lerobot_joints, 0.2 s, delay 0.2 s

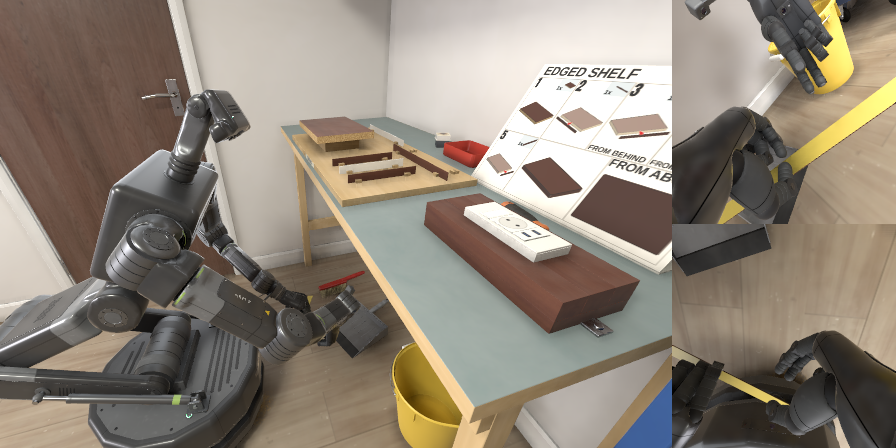R joints 77 11 -84 57 -98 74 -111, 463 13 288, -80 42 -42, 37 -20 -91, 32, tips 15 23 124, 24 71 125, 6 71 125, -10 40 66, -22 39 60. L joints 18 30 -44 97 -35 -25 60, 433 114 240, 24 -10 -97, -90 36 -26, 0, tips 18 -36 106, 19 -58 108, 6 -43 74, -10 -40 66, -21 -39 60. Torso joints 5. Base. Camera 443 -743 1147, 13 86 -49, 98 -17 -3
{"right_j1.pos": 77.3, "right_j2.pos": 10.7, "right_j3.pos": -83.5, "right_j4.pos": 56.5, "right_j5.pos": -97.5, "right_j6.pos": 73.5, "right_j7.pos": -111.0, "right_grip.pos": 34, "right_thumb_x.pos": 15.2, "right_thumb_y.pos": 23.4, "right_thumb_z.pos": 123.8, "right_index_x.pos": 23.6, "right_index_y.pos": 70.9, "right_index_z.pos": 125.1, "right_middle_x.pos": 6.0, "right_middle_y.pos": 70.7, "right_middle_z.pos": 125.0, "right_ring_x.pos": -9.7, "right_ring_y.pos": 40.3, "right_ring_z.pos": 66.2, "right_little_x.pos": -21.5, "right_little_y.pos": 39.2, "right_little_z.pos": 59.8, "left_j1.pos": 18.4, "left_j2.pos": 30.0, "left_j3.pos": -44.0, "left_j4.pos": 97.1, "left_j5.pos": -34.9, "left_j6.pos": -25.1, "left_j7.pos": 60.0, "left_grip.pos": 0, "left_thumb_x.pos": 17.5, "left_thumb_y.pos": -36.0, "left_thumb_z.pos": 106.4, "left_index_x.pos": 18.9, "left_index_y.pos": -57.5, "left_index_z.pos": 107.9, "left_middle_x.pos": 5.9, "left_middle_y.pos": -43.0, "left_middle_z.pos": 74.1, "left_ring_x.pos": -9.9, "left_ring_y.pos": -40.0, "left_ring_z.pos": 65.9, "left_little_x.pos": -21.3, "left_little_y.pos": -39.3, "left_little_z.pos": 59.9, "t1.pos": 4.6, "forward.pos": 0.0, "left.pos": 0.0, "turn_left.pos": 0.0}

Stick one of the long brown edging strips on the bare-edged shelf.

{"right_j1.pos": 77.2, "right_j2.pos": 10.6, "right_j3.pos": -83.6, "right_j4.pos": 56.3, "right_j5.pos": -97.5, "right_j6.pos": 73.5, "right_j7.pos": -111.1, "right_grip.pos": 34, "right_thumb_x.pos": 15.3, "right_thumb_y.pos": 24.0, "right_thumb_z.pos": 124.1, "right_index_x.pos": 23.6, "right_index_y.pos": 70.9, "right_index_z.pos": 125.1, "right_middle_x.pos": 6.0, "right_middle_y.pos": 71.2, "right_middle_z.pos": 125.6, "right_ring_x.pos": -9.8, "right_ring_y.pos": 40.4, "right_ring_z.pos": 65.7, "right_little_x.pos": -21.2, "right_little_y.pos": 39.6, "right_little_z.pos": 59.6, "left_j1.pos": 23.7, "left_j2.pos": 31.1, "left_j3.pos": -49.6, "left_j4.pos": 97.7, "left_j5.pos": -31.8, "left_j6.pos": -24.6, "left_j7.pos": 57.4, "left_grip.pos": 1, "left_thumb_x.pos": 17.5, "left_thumb_y.pos": -37.0, "left_thumb_z.pos": 106.4, "left_index_x.pos": 18.9, "left_index_y.pos": -57.5, "left_index_z.pos": 107.9, "left_middle_x.pos": 5.8, "left_middle_y.pos": -43.1, "left_middle_z.pos": 74.3, "left_ring_x.pos": -9.9, "left_ring_y.pos": -40.3, "left_ring_z.pos": 65.7, "left_little_x.pos": -21.1, "left_little_y.pos": -39.3, "left_little_z.pos": 60.0, "t1.pos": 5.0, "forward.pos": -0.1, "left.pos": 0.0, "turn_left.pos": 0.0}
